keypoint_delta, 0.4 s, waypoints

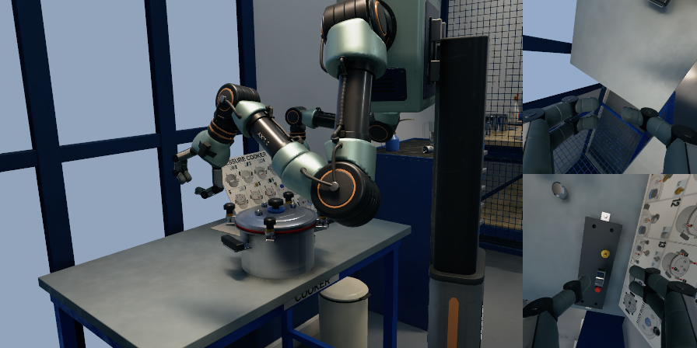R 126 375 1695, 0 100 0, -87 0 49, 50, tips 0 -34 146, 12 33 147, -12 33 147. L -171 237 1022, -52 81 26, 73 58 -36, 25, tips 0 22 130, 12 -20 131, -12 -20 130. Base. Camera 556, -1 20 98, 100 4 0

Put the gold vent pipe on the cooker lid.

R499566500488499506513499493t500507500i500494500m500494500 L501500501500499499500499499t500501500i500500500m500500500 B500500500
